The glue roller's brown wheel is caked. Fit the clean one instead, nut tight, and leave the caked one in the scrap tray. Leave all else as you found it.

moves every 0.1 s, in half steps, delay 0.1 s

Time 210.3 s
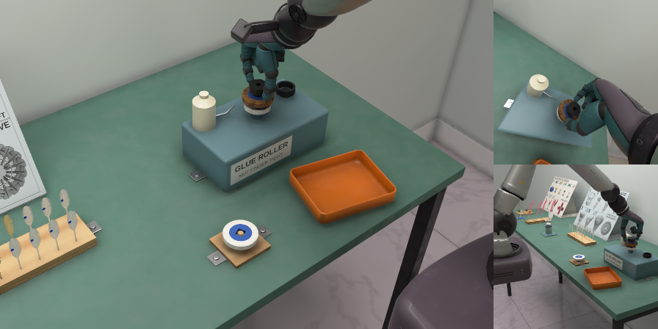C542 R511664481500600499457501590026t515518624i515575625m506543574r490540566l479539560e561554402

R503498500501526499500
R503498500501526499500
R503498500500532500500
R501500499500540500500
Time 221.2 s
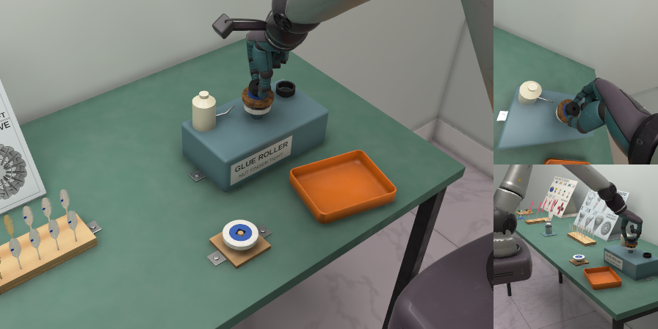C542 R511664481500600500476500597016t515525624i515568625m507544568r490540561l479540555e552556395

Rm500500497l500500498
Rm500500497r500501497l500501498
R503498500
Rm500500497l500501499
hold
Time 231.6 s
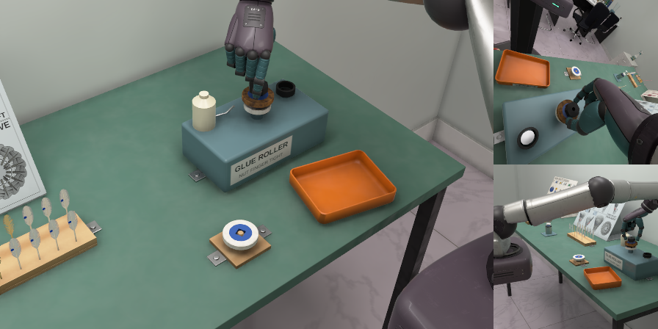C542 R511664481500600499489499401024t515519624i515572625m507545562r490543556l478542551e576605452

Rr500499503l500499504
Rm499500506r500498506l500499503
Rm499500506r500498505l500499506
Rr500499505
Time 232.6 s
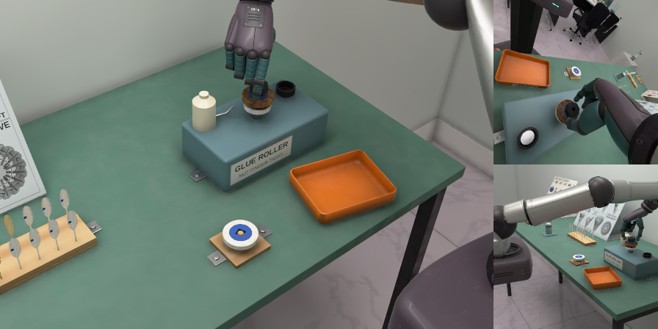C542 R511664481500600499489499401024t515520624i515574625m506543574r490540566l478539559e576605452

R503500500500536500500
R504498498500560500500
R504496498500572500500
R504496498500574500500
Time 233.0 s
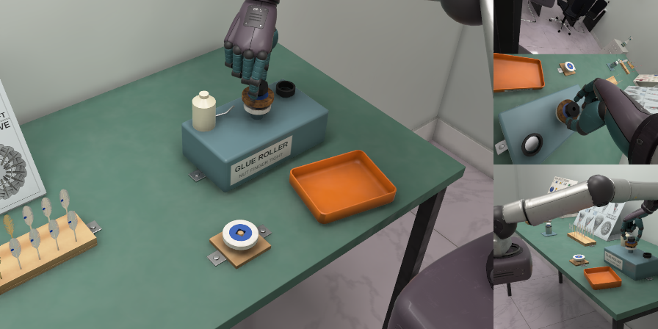C542 R511664481500600499462500408024t515520624i515574626m506543574r490540566l478539559e585601452

R503498500501572501500
R503498500500570503500
R503498500500568503500
R504498498499568501500
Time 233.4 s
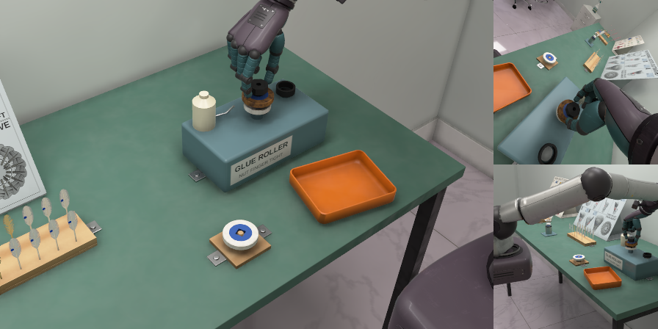C542 R511664481500600500427500432024t515520624i515574626m506543574r490540566l478539559e597594450

R503500497500566500500
R501498499500566500500
R501498499501566501500
R501498499501566501500
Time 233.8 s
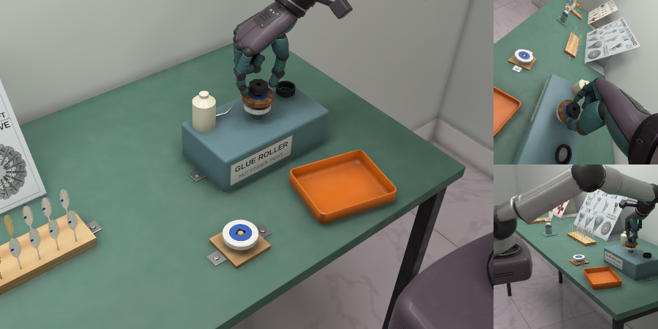C542 R511664481500600499406500466024t515520624i515574626m506543574r490540566l478539559e604585445

R501498499501566501500
R501498499500568500500
R501498499500570500500
R501498499500570500500
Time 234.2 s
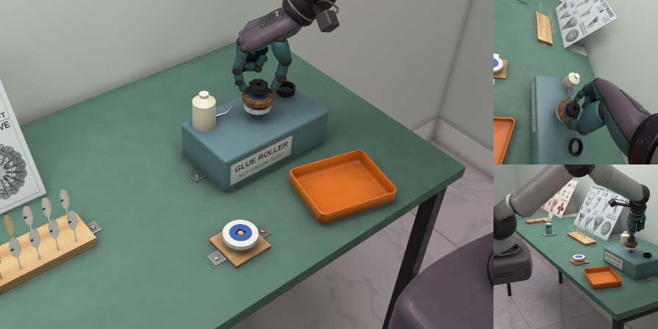C542 R511664481500600499400500507024t515520624i515574626m506543574r490540566l478539559e604574437

R501498499501566501500
R500498500501560501500
R500498500501554501500
R501498499501552499500
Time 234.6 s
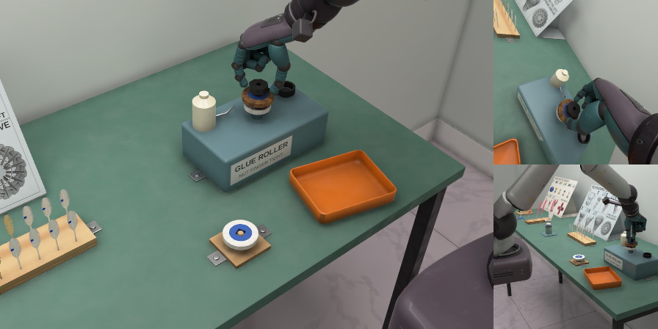C542 R511664481499600499410500543024t515520624i515574626m506543574r490540566l478539559e595563428

R501498499501546499500
R500496497501538499500
R501498499500532500500
R501498499500528500500
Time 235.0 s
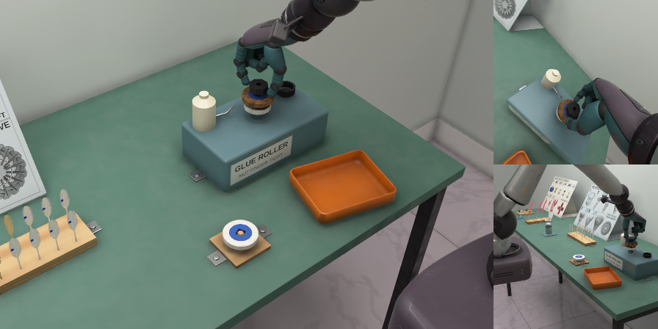C542 R511664481500600500423500564024t515520624i515574626m506543574r490540566l478539559e584557419

R501498499500526500500
R501498499501526499500
R501498499501526499500
R501498499501526499500
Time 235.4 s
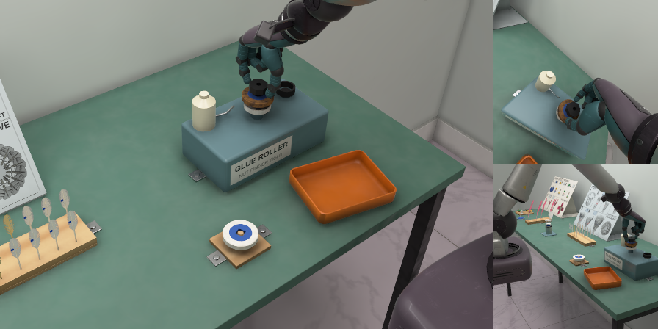C542 R511664481500600499435500576024t515520624i515574626m506543574r490540566l478539559e575554412

R501498499500526500500
R501498499500526500500
R503498500500526500500
R503498500501526499500
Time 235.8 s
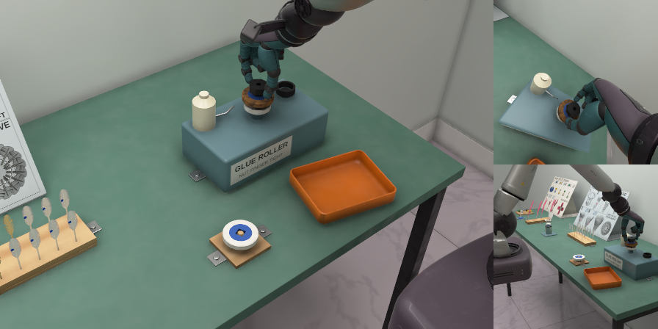C542 R511664481500600499447500585024t515520624i515574626m506543574r490540566l478539559e567554406

R503498500501528499500
R501500499500528500500
R501498499500528500500
R503500500500526500500
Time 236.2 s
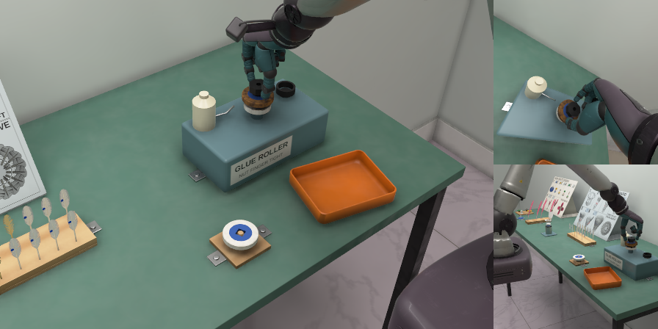C542 R511664481500600499462501593024t515520624i515574626m506543574r490540566l478539559e558555399

R503498500501526499500
R503498500501528499500
R501498499500536500500
R501498499500544500500
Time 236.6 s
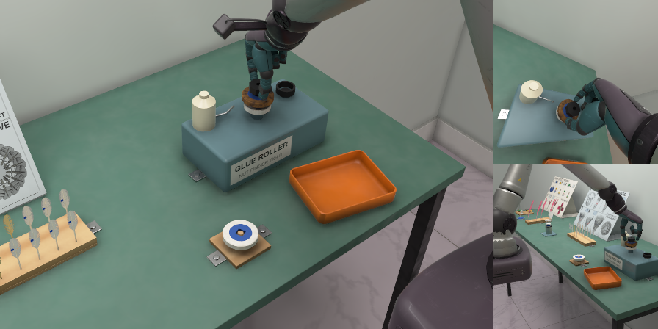C542 R511664481500600500479500598024t515520624i515574626m506543574r490540566l478539559e549557392

R501498499500550500500
R503498500501550499500
R503498500503538500500
R503500500501522499500
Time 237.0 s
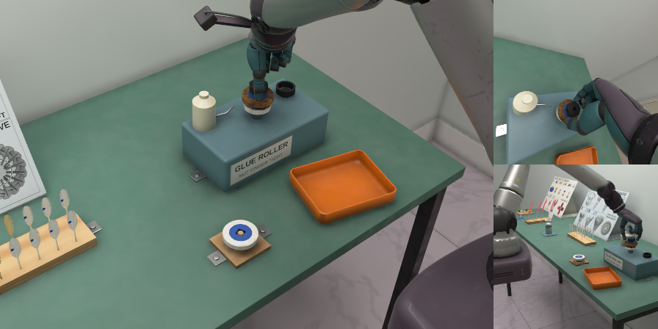C542 R511664481500600500507500600024t515520624i515574626m506543574r490540566l478539559e539563385

R503498500500508500500
hold
R506498500
hold
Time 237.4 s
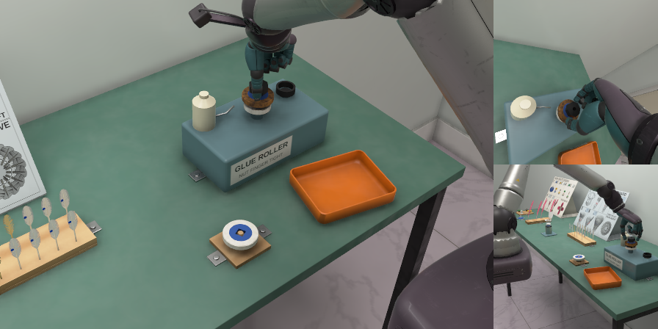C542 R511664481500600500511500599024t515520624i515574626m506543574r490540566l478539559e538563384

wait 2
Rt500504501i500495500
hold
Rt500504500i500495500
Rt500506500i500494500
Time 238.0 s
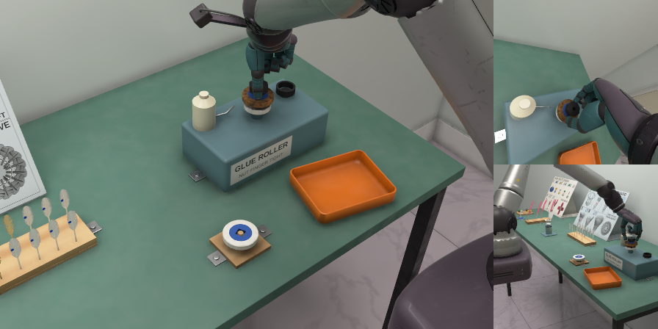C542 R511664481500600500511500599017t515524625i515569626m506543574r490540566l478539559e538563384

Rt500506500i500494500
Rt500503499i500496499
Rt501507498i501492498m500500498r500500498l501500499
Rt501512496i502487496m500500497r500500497l501501497
Rt501513497m500500497
Rt501514497i501486497m500500497r500500497l501500497
Rm500500497r500500497l500500498
Rm500500497l500500498
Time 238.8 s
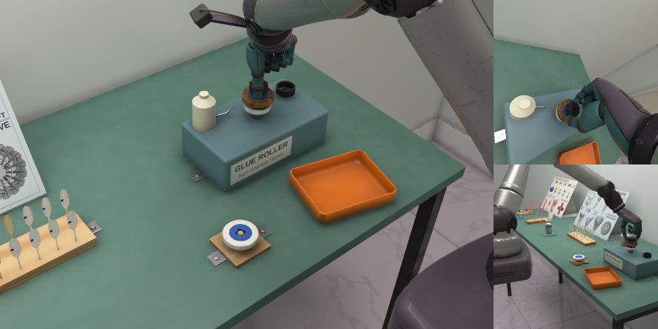C542 R511664481500600500511500599016t515525624i515568626m506544570r490540562l479540556e538563384

Ri502486496m500500497r500500497l500500498
hold
Rm500500497r500501497l500501498
hold
Rm500500497r500501498l500501498
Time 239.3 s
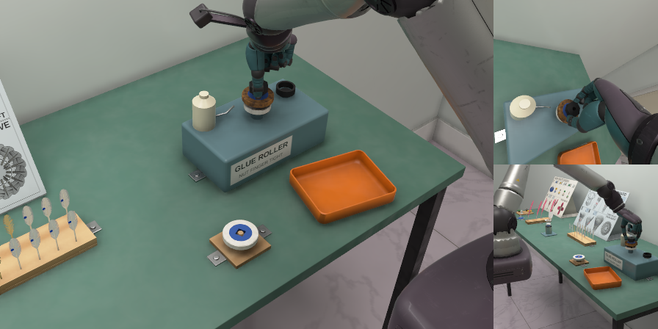C542 R511664481500600500511500599016t515525624i515568625m506544566r490541558l479540553e538563384

hold
hold
Rm500501499r499501499l500501499
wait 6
R503498500500496500500
R503498500500482500500
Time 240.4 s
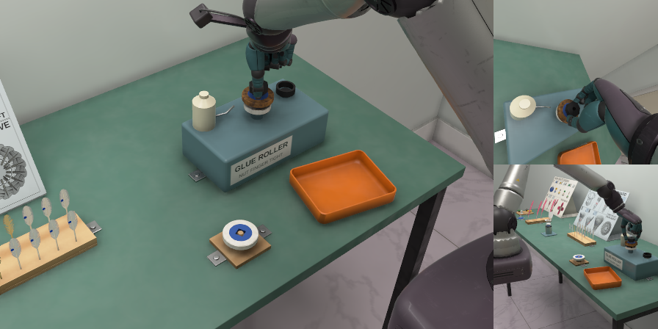C542 R511664481500600500511500599016t515525624i515568625m506545563r490542556l478542551e538563384

R503498500500468500500
R503498500500458500500
R503498500501454501500
R501498499501454501500
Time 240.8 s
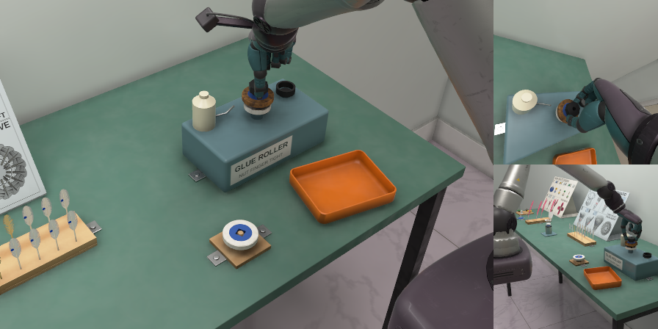C542 R511664481501600500492500600016t516525625i515568625m506545563r490542556l478542551e545559389

R501498499500454503500
R501498499499460501500
R503498500499466501500
R503498500500472500500
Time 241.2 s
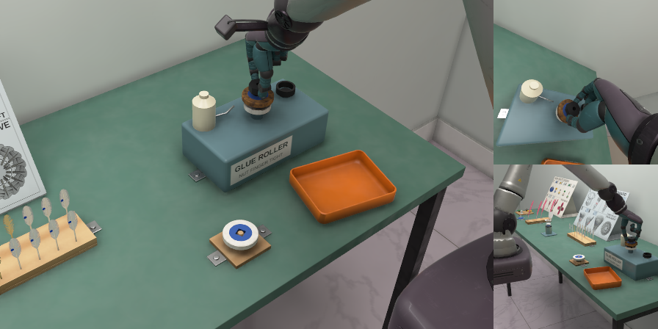C542 R511664481500600500467500594016t516525624i515568625m506545563r490542556l478542551e556555398

R503498500501474501500
R501498499501476501500
R501498499499476501500t499514497r500501499
R501498499499476501500
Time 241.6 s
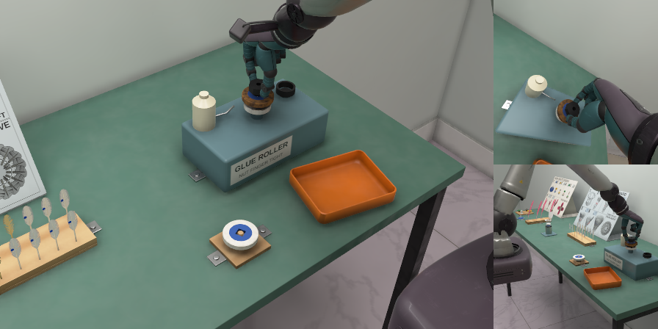C542 R511664481500600500454500589016t516525625i515568625m506545563r490542556l478542551e562554402

R503498500499474501500
R503498500500474500500
R503498500500476500500
R501498499500476500500
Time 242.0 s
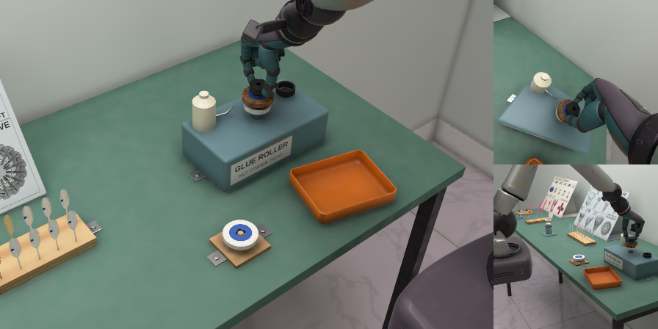C542 R511664481500600500440500580016t515525625i515568625m506545563r490543556l478542551e572554410

R503498500501476501500
R503500500500470503500
R503500500499466501500
R503498500499462501500
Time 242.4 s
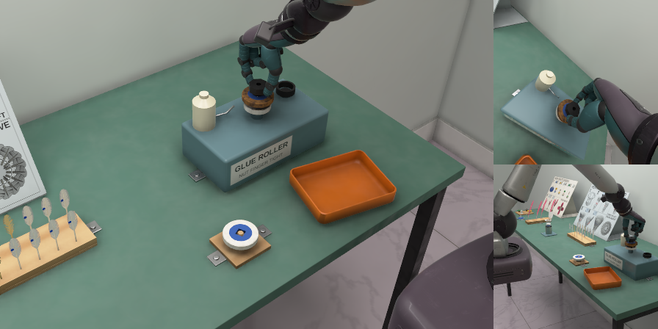C542 R511664481500600500428500569016t515525625i515568625m506545563r490543556l478542551e582556417

R501498499500460500500
R501498499500458500500
R501498499499458501500
R503500500499458501500
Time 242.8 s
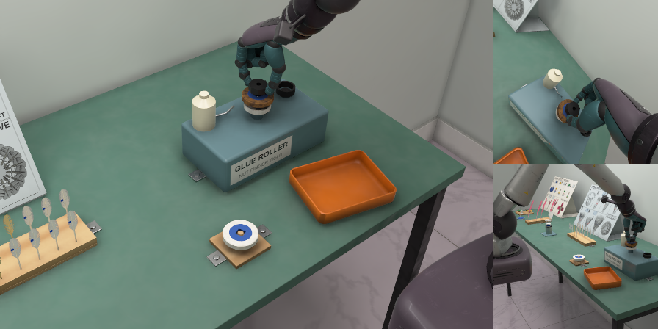C542 R511664481500600500413500550016t515526625i515568625m506545563r490543556l478542551e593561426

R503500500499454501500
R501500499500444500500
R501498499501436501500
R501498499500432503500
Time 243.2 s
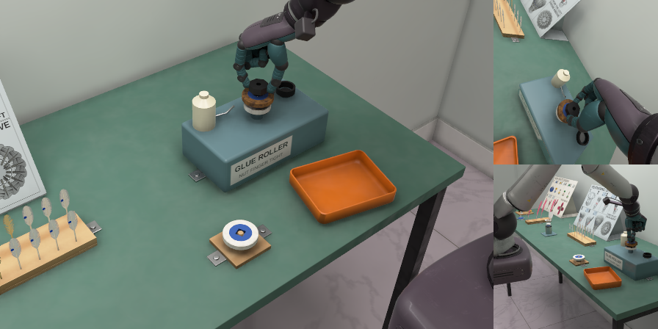C542 R511664481500600500402500522016t515526625i515568625m506545563r490543556l478542551e602571435

R501498499499430501500
R501498499499432501500
R501498499500434500500
R501498499500436500500
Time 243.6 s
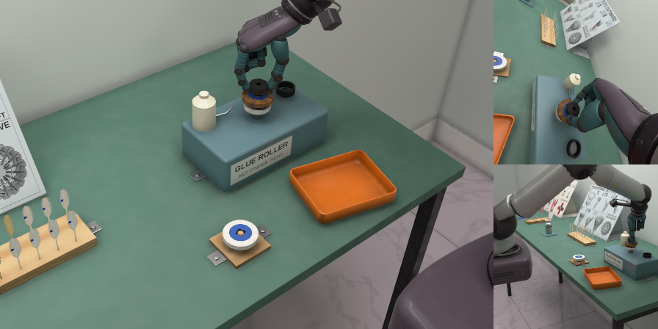C542 R511663481500600500402500481016t515526625i515568625m506545563r490543556l478542551e605583443

R501498499500436500500
R501498499500436500500
R501500499500434500500
R501500499500434500500
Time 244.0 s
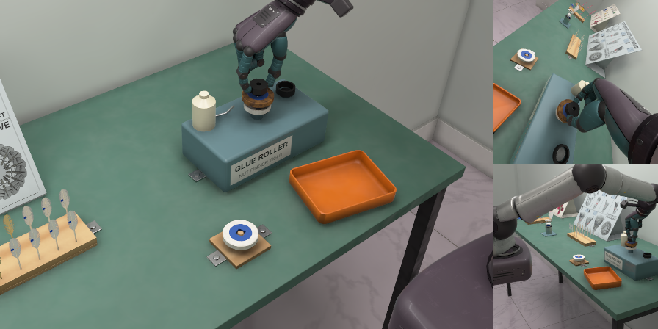C542 R511663482500600500417500445016t515526625i515568625m506545563r490543556l478542551e600592449

R501500499500434500500
R501498499499434499500
R501500499499430499500
R501498499500426500500
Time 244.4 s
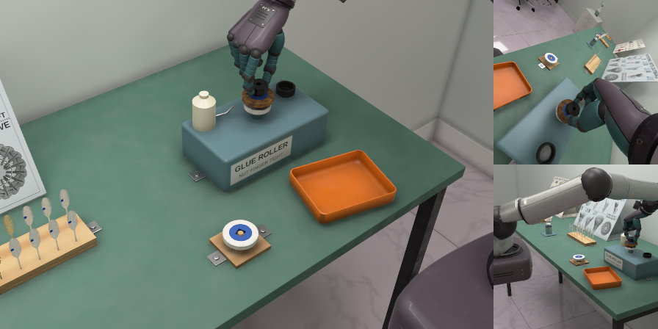C542 R511663482499600500445499416016t515526625i515568625m506545563r490543556l478542551e589599452

R501500499500424500500
R501498499500434500500t499513496
R500498497500458497500
hold
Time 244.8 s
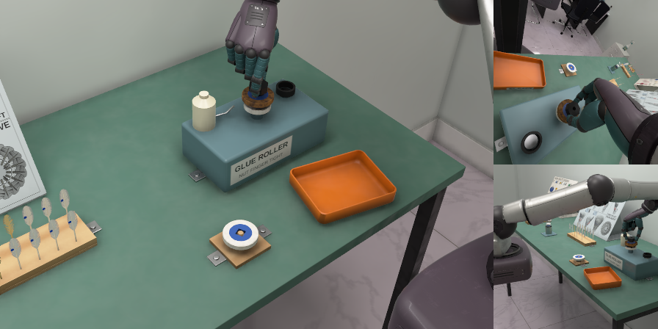C542 R511663482499600499484499401016t515526624i515569625m506545563r490543556l478542551e577604452

R501498499
hold
hold
hold
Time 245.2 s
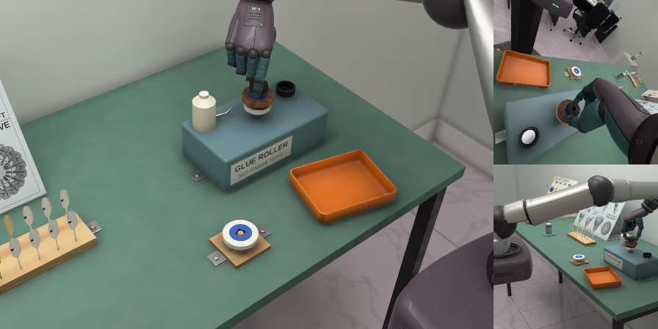C542 R511663482500600499489499401016t514526624i515568625m506545563r490543556l478542551e575604452

hold
hold
R501496499
hold
R501494499
hold
R501494499
R501498499
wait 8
Rt502513497
R501498499
hold
hold
hold
hold
hold
hold
Rt500507499i501492499
Rt500501500i500499500
Rt500498500i500502500
Rt500496500i500504500
Rt500496500i500504500
hold
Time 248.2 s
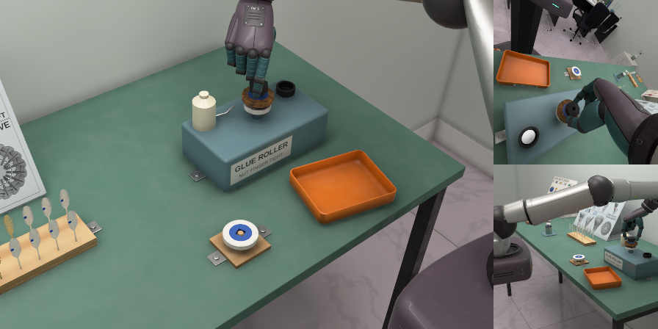C542 R511663482500600499489499401021t515522624i515572626m506545563r490543556l478542551e575604452

Rt500498500m500499505r500499504l500498504
Rm500498507l500499503
Rm500498508r500498507l501498506
Rm500500506r500499504l501499503
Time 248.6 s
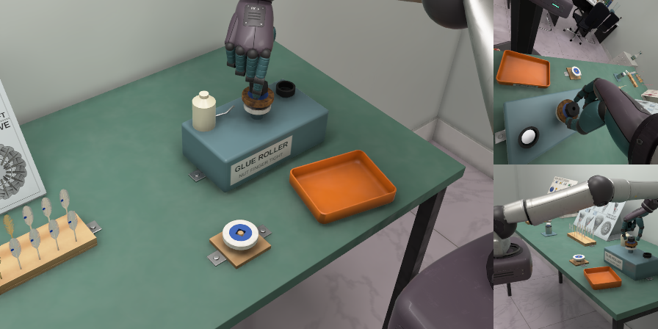C542 R511663482500600499489499401023t515520624i515574626m506543570r490541560l478540554e575604452

Rm500500502r500500502l500500502
Rm500501502r500500502l500500502
Rm500501502r500499503
hold
Rr500500502l500500502
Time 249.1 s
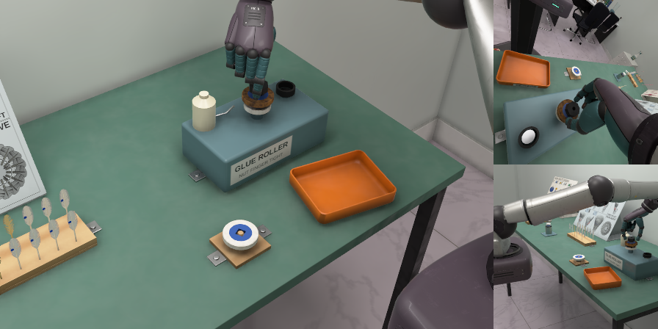C542 R511663482500600499489499401024t515520624i515574626m506543573r490540565l478539558e575604452

hold
hold
R501500499500512500500l501500500
R501500499500536500500
R504498498500558500500
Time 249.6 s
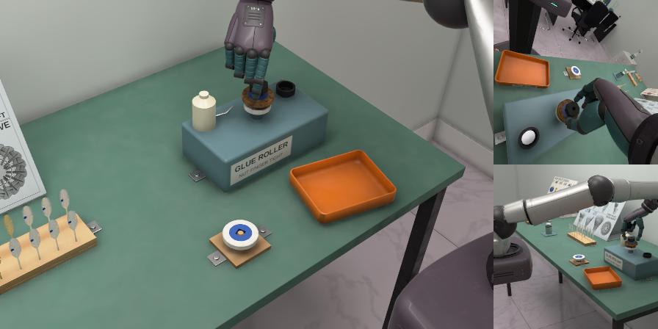C542 R511664482501600499482500402024t515520624i515574626m506544574r490540566l479539559e577603452

R504498498500572500500
R504498498500574500500
R503498497500572500500
R501498499500570503500
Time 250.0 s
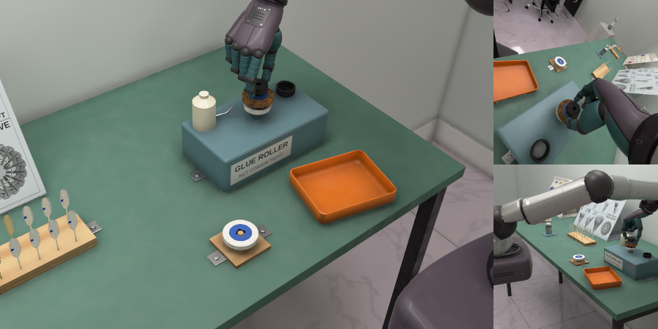C542 R511664482501600499447500415024t515520624i515574626m506544574r490540566l479539559e587599452

R501498499500568503500
R501498499500568503500
R501498499500566500500
R501498499500566500500
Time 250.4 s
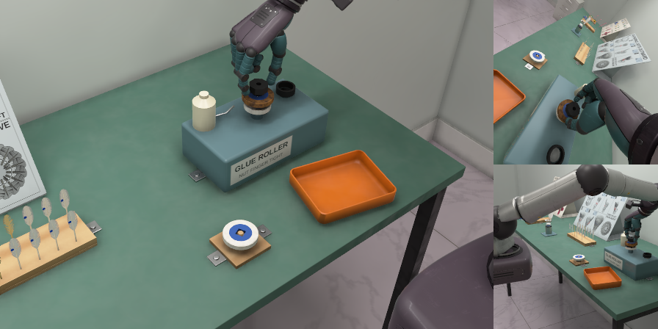C542 R511664481500600499414500448024t515520624i515574626m506544574r490540566l479539559e600589448

R501498499500566500500
R501498499501566501500
R501498499501566501500
R503498497501568501500
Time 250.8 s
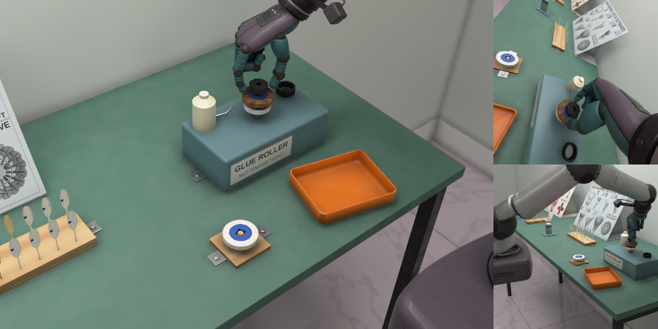C542 R511664481500600499401500486024t515520624i515574626m506544574r490540566l479539559e604579441

R503498497500570500500
R501498499500570500500
R500498497500566500500
R501498499501560501500
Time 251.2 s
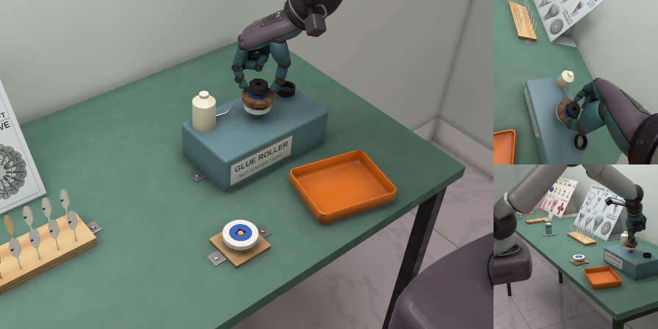C542 R511664481500600499404500527024t515520624i515574626m506544574r490540566l479539559e599567432

R501498499503556500500
R501498499501554499500
R500496497501548499500
R500496500500540500500
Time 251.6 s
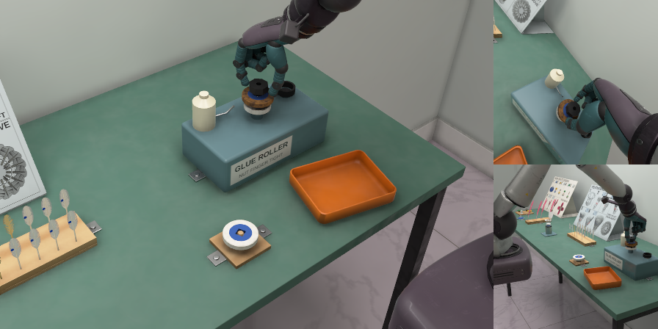C542 R511664481500600499418500557024t515520624i515574626m506544574r490540566l479539559e588558422

R501498499501532501500
R503498500500528500500
R501498499501526499500
R501498499501526499500
